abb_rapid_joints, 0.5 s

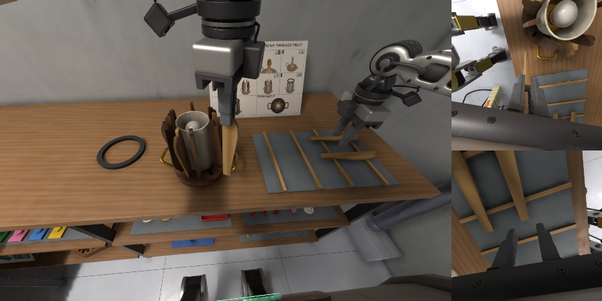R joints 97 70 -97 98 -87 92 -56, 425 -382 114, -4 -1 -100, -99 11 4, 31. L joints 115 10 -86 96 -64 95 -27, 348 -31 266, 0 0 -100, 91 -41 0, 7. Torso joints 417. Base. Head -5 48. Camera 119 -7 429, 67 -6 -74, -9 -100 0
T_ROB_R: MoveAbsJ [97.4,70.2,-97.0,97.9,-87.0,91.8,-56.5], vmax, fine, tool0;
T_ROB_R: g_MoveTo 30.8;
T_ROB_L: MoveAbsJ [115.3,10.1,-86.2,95.6,-64.5,95.1,-26.6], vmax, fine, tool0;
T_ROB_L: g_MoveTo 7.2;
Set_torso [417.4];
Set_base [0.0,0.0,0.0];
Set_head [-5.1,47.9];

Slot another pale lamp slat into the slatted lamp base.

T_ROB_R: MoveAbsJ [94.0,71.6,-100.5,98.8,-90.0,83.5,-61.3], vmax, fine, tool0;
T_ROB_L: MoveAbsJ [113.9,12.2,-84.6,98.9,-65.4,95.9,-43.7], vmax, fine, tool0;
T_ROB_L: g_MoveTo 0.1;
Set_base [0.1,0.0,0.0];
